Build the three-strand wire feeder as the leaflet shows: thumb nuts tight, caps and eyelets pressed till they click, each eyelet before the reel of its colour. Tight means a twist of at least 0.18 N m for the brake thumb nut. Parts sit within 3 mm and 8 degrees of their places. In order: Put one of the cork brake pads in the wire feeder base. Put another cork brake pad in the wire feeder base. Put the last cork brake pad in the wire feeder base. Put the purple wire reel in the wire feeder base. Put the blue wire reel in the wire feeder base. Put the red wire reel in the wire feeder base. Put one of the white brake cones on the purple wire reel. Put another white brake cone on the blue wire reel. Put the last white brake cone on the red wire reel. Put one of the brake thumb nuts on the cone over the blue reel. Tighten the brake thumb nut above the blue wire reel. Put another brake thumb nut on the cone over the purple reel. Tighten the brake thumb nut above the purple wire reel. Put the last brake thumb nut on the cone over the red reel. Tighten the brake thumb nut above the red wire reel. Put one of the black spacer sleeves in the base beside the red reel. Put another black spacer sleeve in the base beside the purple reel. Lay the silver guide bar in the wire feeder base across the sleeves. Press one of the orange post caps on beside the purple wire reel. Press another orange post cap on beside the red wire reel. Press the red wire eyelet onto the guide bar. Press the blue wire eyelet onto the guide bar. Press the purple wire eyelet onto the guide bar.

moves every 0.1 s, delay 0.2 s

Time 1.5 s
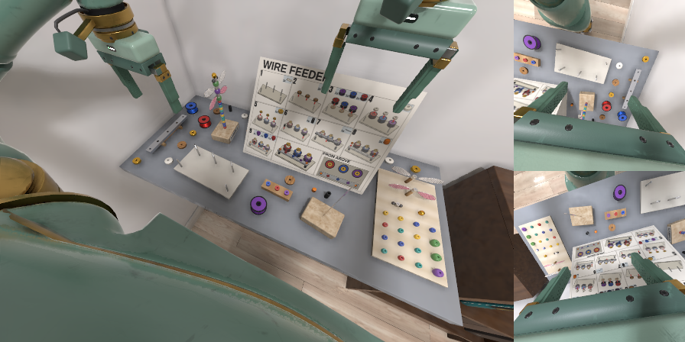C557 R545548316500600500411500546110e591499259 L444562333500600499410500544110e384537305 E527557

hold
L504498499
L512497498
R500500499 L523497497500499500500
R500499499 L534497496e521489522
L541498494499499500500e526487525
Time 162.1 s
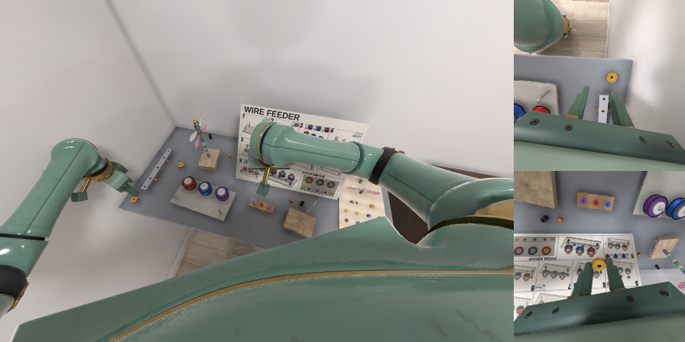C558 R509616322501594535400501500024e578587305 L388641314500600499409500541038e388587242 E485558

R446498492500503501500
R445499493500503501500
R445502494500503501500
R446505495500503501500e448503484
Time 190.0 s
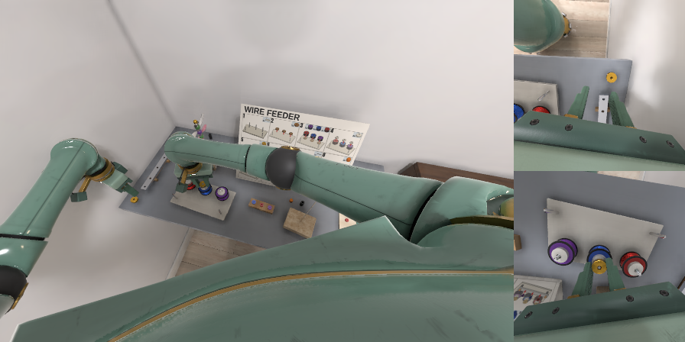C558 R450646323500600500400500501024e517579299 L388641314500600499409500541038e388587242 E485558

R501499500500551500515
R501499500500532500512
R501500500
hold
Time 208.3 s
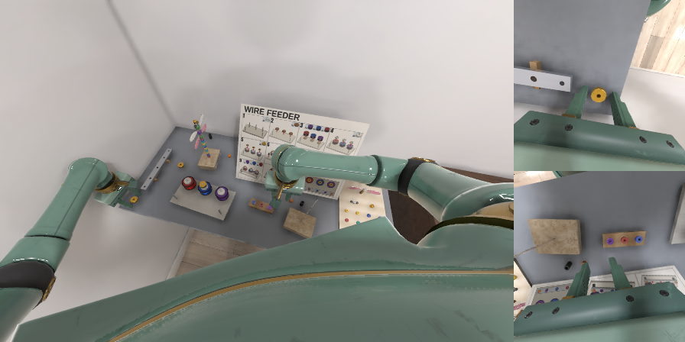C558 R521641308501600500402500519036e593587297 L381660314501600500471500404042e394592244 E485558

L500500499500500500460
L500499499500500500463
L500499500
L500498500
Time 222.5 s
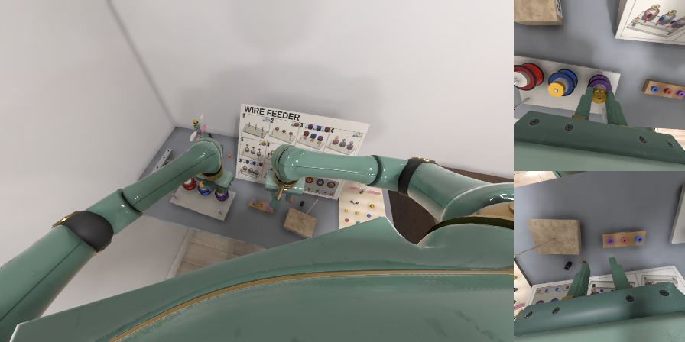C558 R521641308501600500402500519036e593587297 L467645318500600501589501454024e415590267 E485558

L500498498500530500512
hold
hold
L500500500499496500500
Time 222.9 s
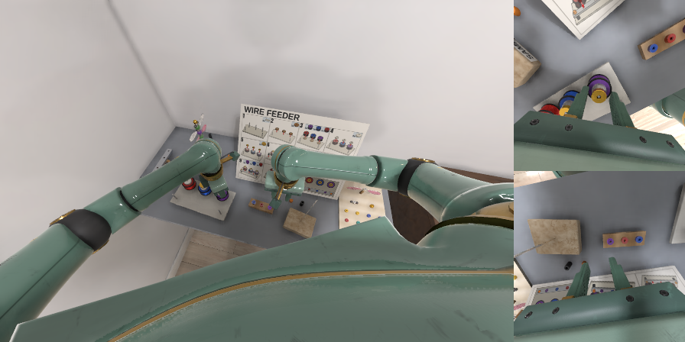C558 R521642308501600500402500519036e593587297 L468645318501600501543501410037e414589268 E485558

L500500500499478500500
L500500500500459500500
L500500500500451500500
L500500500500449500500e503505497
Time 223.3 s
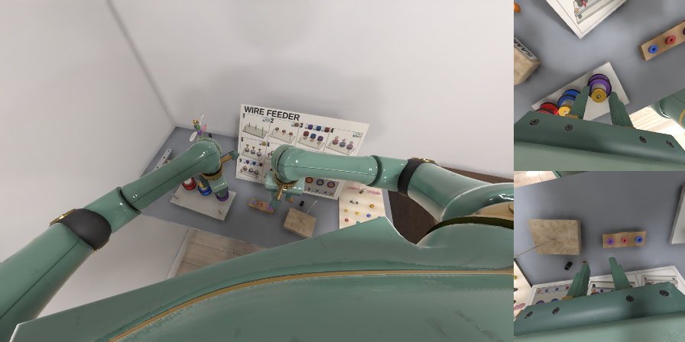C558 R521642308501600500402500519036e593587297 L468645318501600500554500416036e414589268 E485558

L500499499500448500500
L500499499500448500500
L500499500500449501500
L500500500500449500500
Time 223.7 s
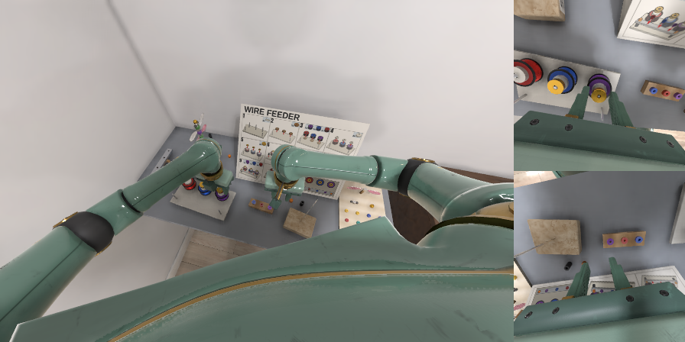C558 R521641308501600500402500519036e593587297 L467645318501600501597500477036e415590267 E485558

L500500500500449500500e504505496
L500500500500449500500
L500500500500449500500
L500500500500448500500
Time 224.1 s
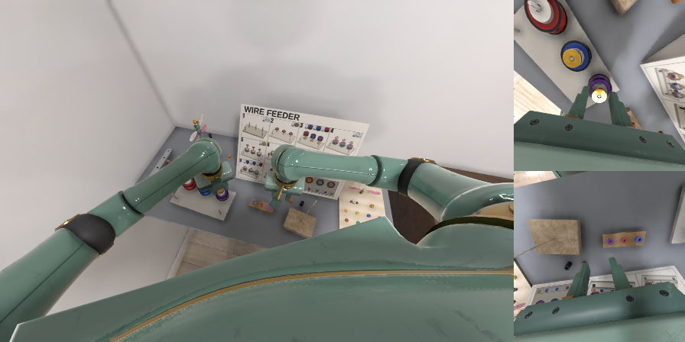C558 R521642308501600500402500519036e593587297 L467645318500600501586500552036e416592266 E485558

L500500500500448500500
L500500500500449500500
L500499499500449500500e505506496
L500499499500449500500
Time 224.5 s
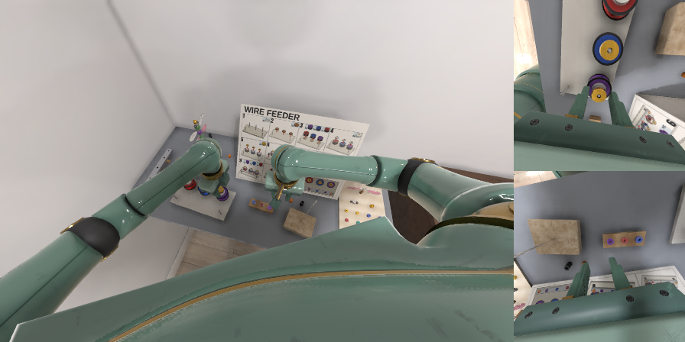C558 R521642308501600500402500519036e593587297 L467646317500600500524500597036e417593265 E485558

L501500499500449500500
L501500500500449500500
L500500500500449500500
L499500499500449500500
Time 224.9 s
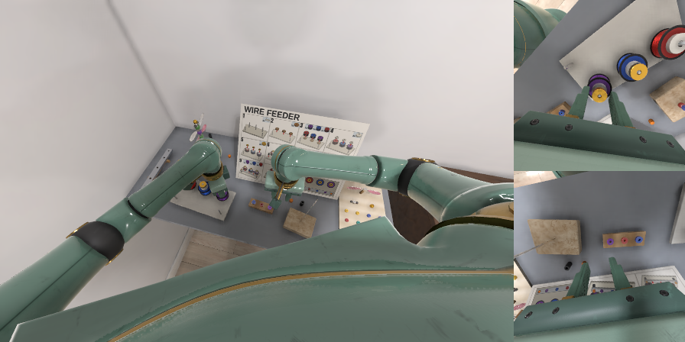C558 R521641308501600500402500519036e593587297 L467645317500600500450500587036e419595263 E485558

L500499499500449499500
L500499500500449499500e507506495
L500500500500449500500
L501500499500448500500
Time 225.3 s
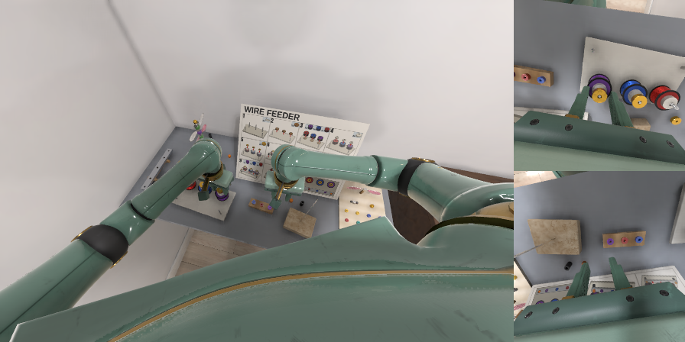C558 R521641308501600500402500519036e593587297 L467645317500600500404500526036e421597262 E485558

L500500499500449500500
L500500499500449500500
L500499500500449500500
L500499499500452500500
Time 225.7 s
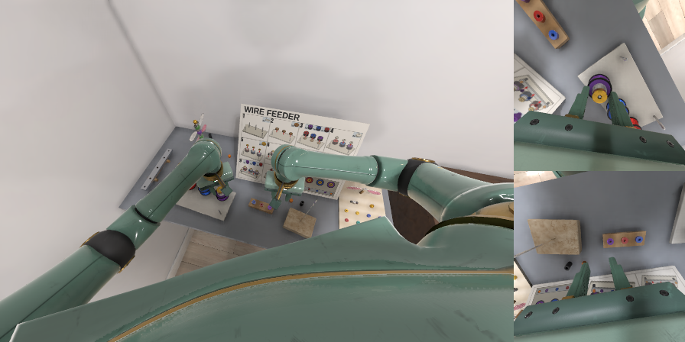C558 R521642308501600500402500519036e593587297 L468646317501600500413501451036e424600260 E485558

L500500499500470500500
hold
hold
L500499500500500500464
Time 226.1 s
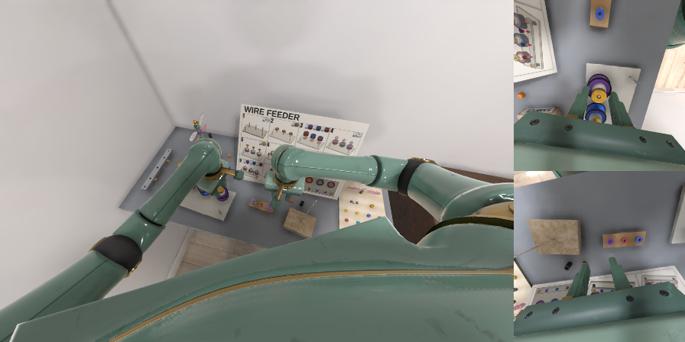C558 R521642308501600500402500519036e593587297 L468645317501600500459500409036e427601258 E485558

hold
hold
hold
hold
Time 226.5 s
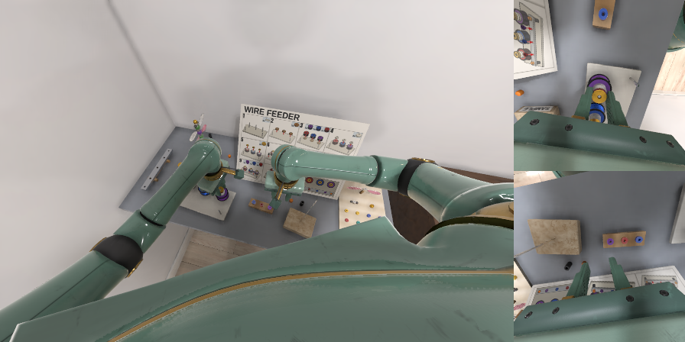C558 R521642308501600500402500519036e593587297 L468645317501600500461500408024e427602258 E485558

hold
L500500500500522500500
L500500500500544500500
L500500500500551500500
L500500500500551500500
L500500501500551500500
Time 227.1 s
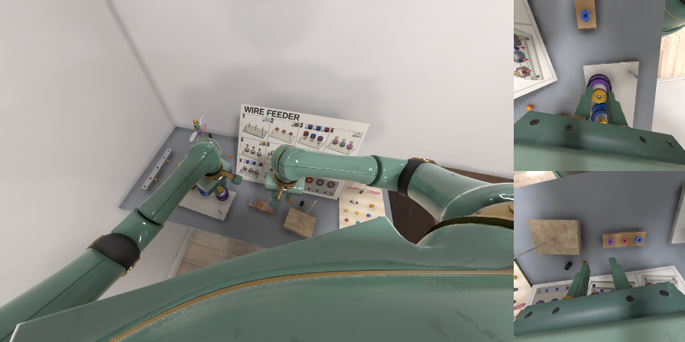C558 R521642308501600500402500519036e593587297 L468645317501600500433500425024e425600259 E485558

L500500501500551500500
L500500501501551500500
L501500501501551500500e496497502
L501500501500551500500
